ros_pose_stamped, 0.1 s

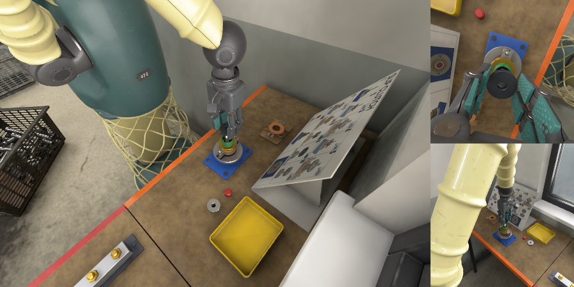R 601 22 166, 0 0 -100, -100 -3 0, 43. Base. Camera 874 -261 588, -47 40 -79, 71 70 -7
pose: {position: {x: 0.6015, y: 0.0221, z: 0.1665}, orientation: {x: 0.716, y: -0.698, z: -0.002, w: 0.001}}
gripper: {position: 0.0428}
base: {forward: 0.0000, left: 0.0000, turn_left: 0.000}

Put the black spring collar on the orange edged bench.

pose: {position: {x: 0.6023, y: 0.0227, z: 0.1723}, orientation: {x: 0.717, y: -0.698, z: -0.002, w: -0.001}}
gripper: {position: 0.0371}
